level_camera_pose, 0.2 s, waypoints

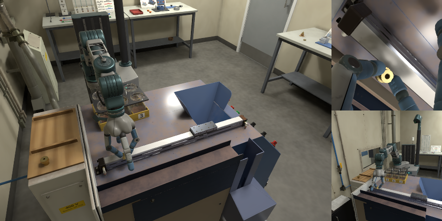R -151 626 542, 10 97 -24, 91 0 40, 14, tips 0 -16 157, 98 0 156, 0 17 157, -97 0 156. Base. Camera 696, 1 62 79, 100 -1 0
R462656386510597476591500540014t500500500i500500500m500500500r500500500 B500500500

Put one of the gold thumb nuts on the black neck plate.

R462657387510597477591500540000t500504498i501500500m500492496r499500499
